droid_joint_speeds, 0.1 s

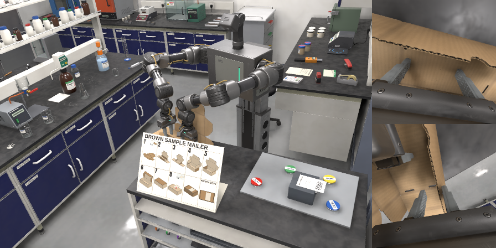R joints 99 17 -117 97 -65 5 79, 524 -145 950, 1 0 -100, 100 2 1, 34. L joints 93 -5 -116 86 -64 5 3, 481 -11 905, 0 0 -100, 2 -100 0, 99. Torso joints 800. Base. Camera 1415 1117 1995, -53 -65 -54, -73 68 -9

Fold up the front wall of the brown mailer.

[0.01, -0.01, 0.00, -0.05, -0.01, 0.03, -0.03, 0.66, 0.00, 0.00, 0.00, 0.00, 0.00, 0.00, 0.00, 0.10, 0.000, 0.000, 0.000, 0.00]
